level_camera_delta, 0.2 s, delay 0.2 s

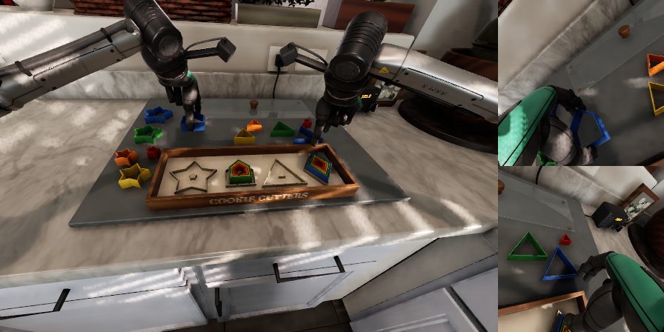R 188 234 388, -1 100 2, 52 -1 86, 60, tips 15 9 125, 24 84 126, 6 84 126, -10 40 66, -21 39 60. L -130 234 428, 0 100 -1, 12 -1 -99, 55, tips 15 -12 124, 24 -82 125, 6 -81 126, -10 -42 56, -22 -41 51. Base. Head -11 31. Camera 316, 4 67 74, 100 -6 0

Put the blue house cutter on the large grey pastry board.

R493501442500530500499t500500500i500500500m500500500r500500499l500500500 L453501553501500500485t500485498i499506499m500508498r499499499l501501501 B500500500 E500500
